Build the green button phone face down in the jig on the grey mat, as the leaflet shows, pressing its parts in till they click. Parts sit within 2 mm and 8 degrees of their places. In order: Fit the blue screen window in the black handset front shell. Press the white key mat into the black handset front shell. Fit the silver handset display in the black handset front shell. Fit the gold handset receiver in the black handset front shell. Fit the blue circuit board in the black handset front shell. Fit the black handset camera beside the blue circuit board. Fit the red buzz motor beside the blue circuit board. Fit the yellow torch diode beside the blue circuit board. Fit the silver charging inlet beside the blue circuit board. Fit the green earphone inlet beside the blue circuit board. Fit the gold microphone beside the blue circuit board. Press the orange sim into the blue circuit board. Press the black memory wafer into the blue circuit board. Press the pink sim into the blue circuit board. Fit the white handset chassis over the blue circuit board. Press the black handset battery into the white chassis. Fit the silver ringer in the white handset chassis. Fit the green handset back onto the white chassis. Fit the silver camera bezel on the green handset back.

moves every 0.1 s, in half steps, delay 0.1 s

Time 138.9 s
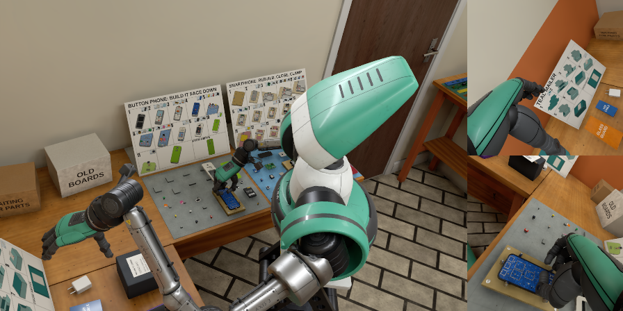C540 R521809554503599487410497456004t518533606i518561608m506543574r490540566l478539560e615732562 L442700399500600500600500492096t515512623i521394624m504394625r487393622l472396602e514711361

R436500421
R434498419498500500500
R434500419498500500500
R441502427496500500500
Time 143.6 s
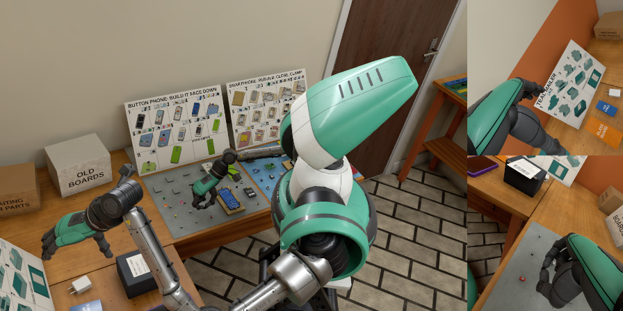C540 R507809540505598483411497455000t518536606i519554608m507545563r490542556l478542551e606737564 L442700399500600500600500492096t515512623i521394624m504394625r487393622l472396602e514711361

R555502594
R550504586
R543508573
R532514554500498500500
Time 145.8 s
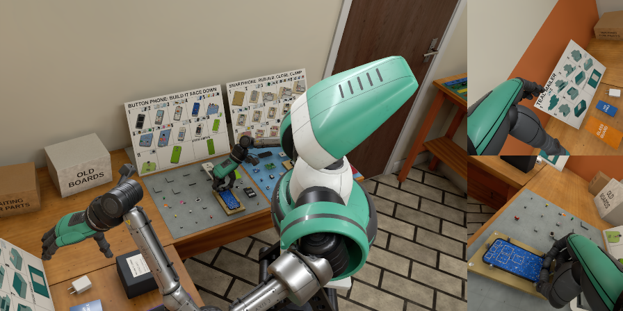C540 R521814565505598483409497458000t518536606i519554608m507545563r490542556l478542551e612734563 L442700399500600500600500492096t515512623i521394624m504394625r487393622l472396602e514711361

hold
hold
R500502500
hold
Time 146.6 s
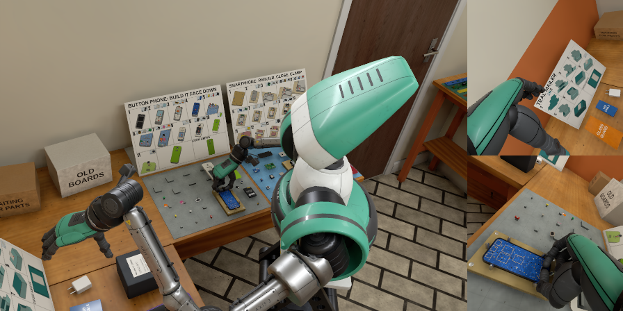C540 R521814565505598483409497458000t517536606i519554608m507545563r490542556l478542551e612734563 L442700399500600500600500492096t515512623i521394624m504394625r487393622l472396602e514711361

R500506500
R500502500
R500500500t501504498i500497499r500501500
Rt500501500i500499500
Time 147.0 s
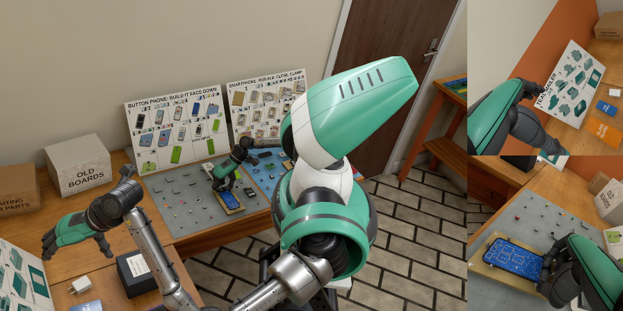C540 R522814565505598483409497458000t518536606i519554608m507545563r490542556l478542551e612734563 L442700399500600500600500492096t515512623i521394624m504394625r487393622l472396602e514711361

R500500500t500499500i500501500r500499500
Rt500498500r500499500
Rt500497501i500503500
Rt500497500i500503500
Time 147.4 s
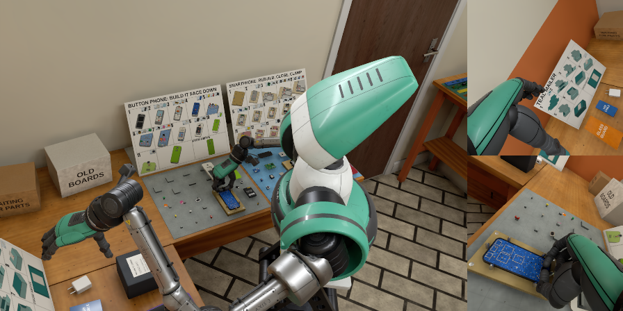C540 R522814565505598483409498458000t517535605i519555608m507545563r490542556l478542551e612734563 L442700399500600500600500492096t515512623i521394624m504394625r487393622l472396602e514711361

Rt500497501i500503500
Rt500497500
hold
R500496500
R500494500
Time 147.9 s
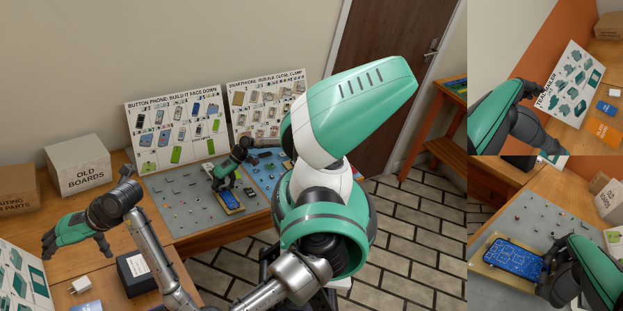C540 R522814565505598483409497458005t517531606i519558608m507545563r490542556l478542551e612734563 L442700399500600500600500492096t515512623i521394624m504394625r487393622l472396602e514711361

R500490500t500501500i499502500m500499503r500499502l500499501
R500490500t500502500m500500506r500498503l501498505
R500492500m500500506r500499506l500499504
Rt500501501m500500506l501498504
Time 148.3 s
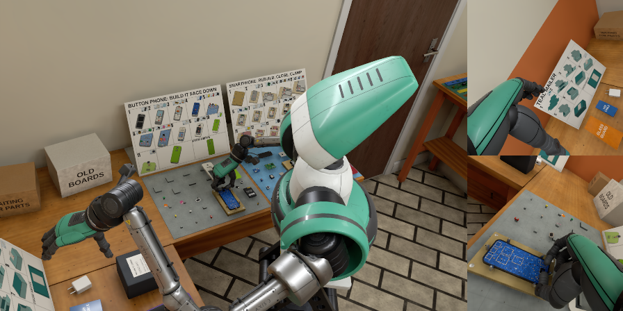C540 R522812565505598483409497458005t517532606i518560608m507544567r490540559l478540554e613733563 L442700399500600500600500492096t515512623i521394624m504394625r487393622l472396602e514711361

Rm500499505r500500503l500499504
Rr500500502l501499504
R500498500t500502500i500497500m500500503r500500504
R500494500506498502500t500505500i500495500r500500503
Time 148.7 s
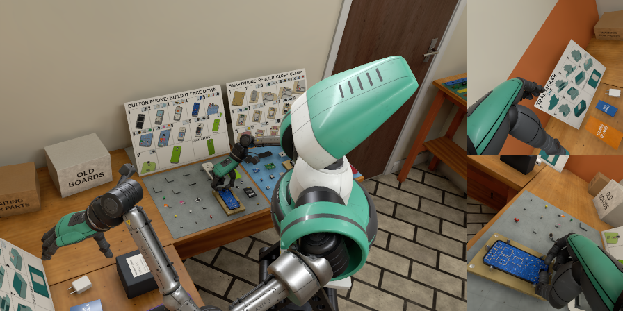C540 R522812565505598483409497458004t517533607i518561608m507543573r490540563l479539558e613733563 L442700399500600500600500492096t515512623i521394624m504394625r487393622l472396602e514711361

R500490500510496505500l500500501
R500496500i501495500
R500504500i501495500
R500510502t500501500i501495500
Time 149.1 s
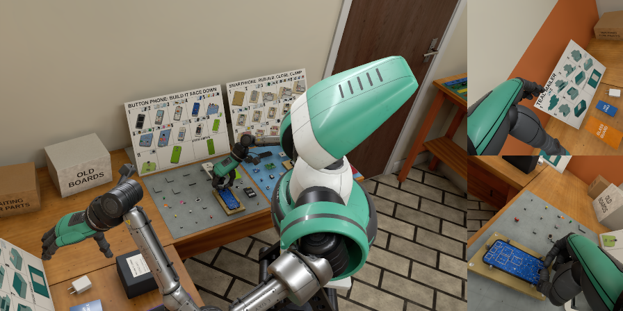C540 R521811565503599487410497457000t517537607i519555608m507543574r490540566l479539560e614732563 L442700399500600500600500492096t515512623i521394624m504394625r487393622l472396602e514711361

R500508502t500502500
R500506500t500504500
R500506498502500500500t500505500
R500506500t500501499i500498499
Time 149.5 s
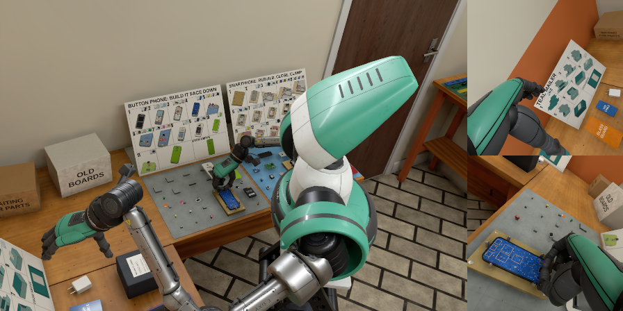C540 R521813565503599487410497457000t517539607i519552608m507544574r490540566l479539560e613733562 L442700399500600500600500492096t515512623i521394624m504394625r487393622l472396602e514711361

R500506500t501506495i501493495m500500498r500500498l500501498
Rt502512492i502487491m500500497r500500497l501500497
Rt503516489i504484488m500500497l501500497
R502498500i503486490m500500497r500500497l501501497
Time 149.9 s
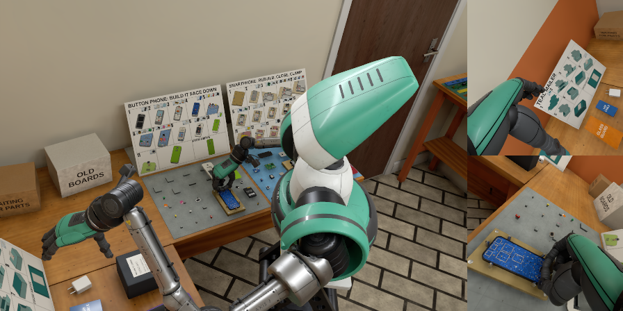C540 R521813565503599488410498456000t517540606i520550607m507544572r490540564l479539557e613733562 L442700399500600500600500492096t515512623i521394624m504394625r487393622l472396602e514711361

R502492500i503486490m500500497r500500497l501501497
R500488500t503516490m500500497r500500497
R500484500l500500498
R500480500t502509495i502494494m499500500r499500500l500500501
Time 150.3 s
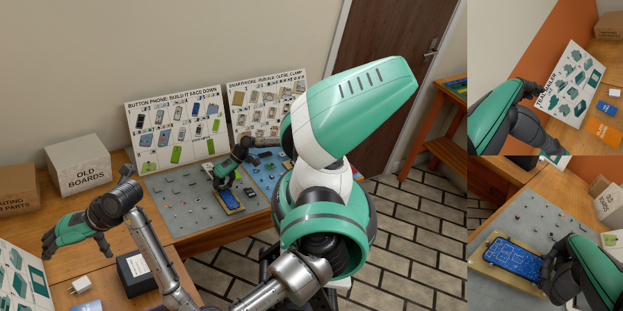C540 R521812565503599488410498457000t517540606i520550607m507544568r490540560l479540554e614732563 L442700399500600500600500492096t515512623i521394624m504394625r487393622l472396602e514711361

R500478500t500496500i499508499m500499503r500500502l500499502
R500486500t499486500i498515500m500500505r500501505l500499505
Rt499484502i497518502m500500505r500501504
R500498500i498513502m500500502r500501503
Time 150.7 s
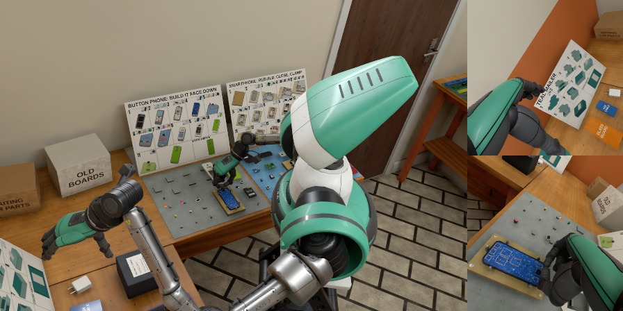C540 R521809565503599488410498456004t517533606i518560606m507543572r490540563l479539557e615731563 L442700399500600500600500492096t515512623i521394624m504394625r487393622l472396602e514711361

Rt500494501m500500502r500500502l500500502
Rl500500501
R500500500500498500500t501504500i501496500
R498500496500490500500i501495500
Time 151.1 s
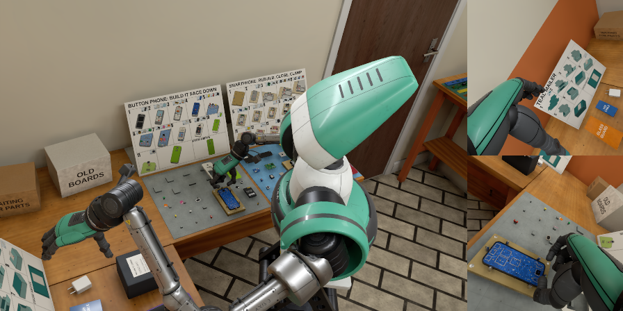C540 R521808565503599488410498456017t517524607i517570608m507543574r490540566l479539560e615731563 L442700399500600500600500492096t515512623i521394624m504394625r487393622l472396602e514711361

R497498492500482500500i501495500
R493498485500472500500t500503499i500496500
R492500477500464500500
R490502471500462500500
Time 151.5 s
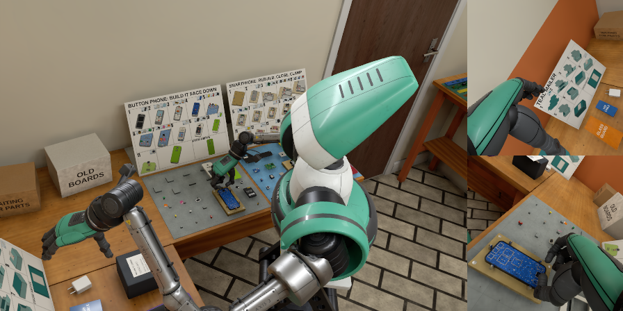C540 R521808563505599489418498443009t517530607i518563608m507543575r490540566l479539560e610731566 L442700399500600500600500492096t515512623i521394624m504394625r487393622l472396602e514711361

R488502467500460500500t500498500
R488500467502460502500t501501499i501496498m500500498r500500499l500500499
R488500467500460502500t500501500i500499500m499500500r499500500l501500500
R488502467500460500500i500498499
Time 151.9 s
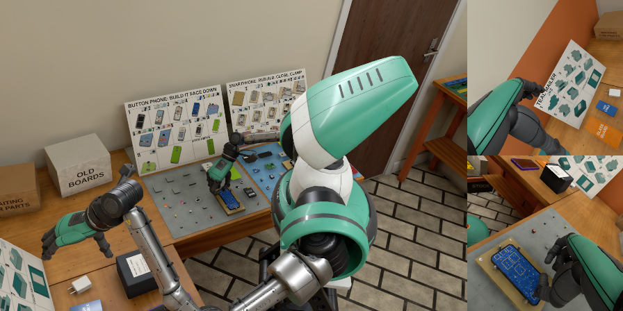C540 R519809557507599491434498425008t517529606i518562608m507543574r490540566l479539560e605731569 L442700399500600500600500492096t515512623i521394624m504394625r487393622l472396602e514711361

R488502467500460500500t500501501i500502501m500500501r500500501
R490502467500462500500
R490500467500462500500
R488500467500460500500
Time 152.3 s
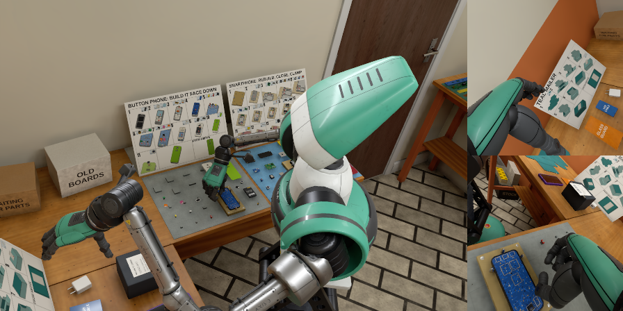C540 R516810549509599494461498408006t518532607i518562608m506543574r490540566l479539560e594732572 L442700399500600500600500492096t515512623i521394624m504394625r487393622l472396602e514711361

R488500467500460502500
R488500467500462502500e460520493
R491500465500462500500
R491500465500460500500
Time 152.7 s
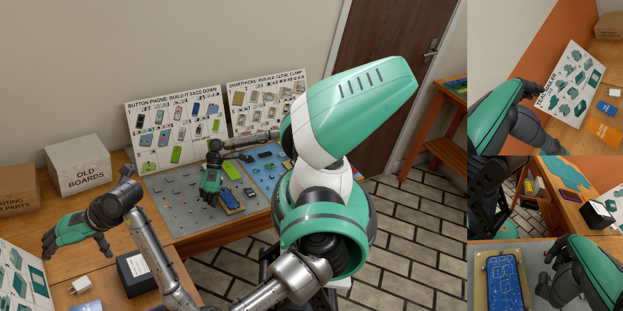C540 R514810543510599497489498401006t518532607i518562608m506543574r490540566l479539560e585736571 L442700399500600500600500492096t515512623i521394624m504394625r487393622l472396602e514711361

R491500465500460500500
R490502467500460502500
R490502467500462502500
R492502469500462500500
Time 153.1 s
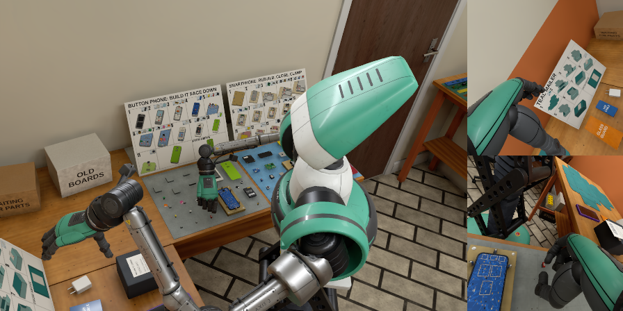C540 R512810536509600500518498402006t518532607i518562608m506543574r490540566l479539560e577739569 L442700399500600500600500492096t515512623i521394624m504394625r487393622l472396602e514711361

R494506473500462500500
R495514482500468500500
R497516490500478500500
R498512496
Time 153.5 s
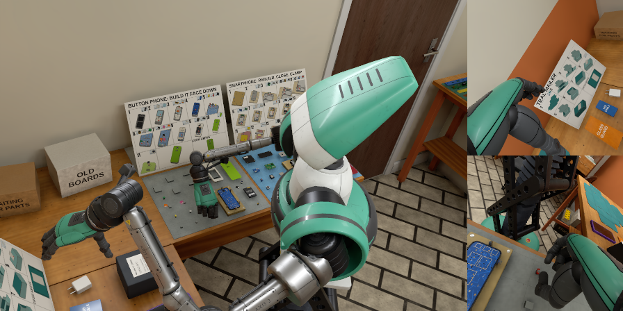C540 R511812531509600502541498409006t518532607i518562608m506543574r490540566l479539560e570742566 L441700399500600500600500492096t515512623i521394624m504394625r487393622l472396602e514711361

R500504498500496500500
hold
hold
R502512502
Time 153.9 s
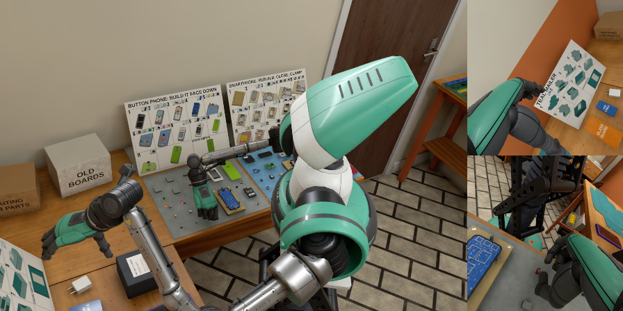C540 R511813531509600502544498410006t518532607i518562608m506543574r490540566l479539560e569742565 L442700399500600500600500492096t515512623i521394624m504394625r487393622l472396602e514711361

R504522502
R504520502
R502510500
hold
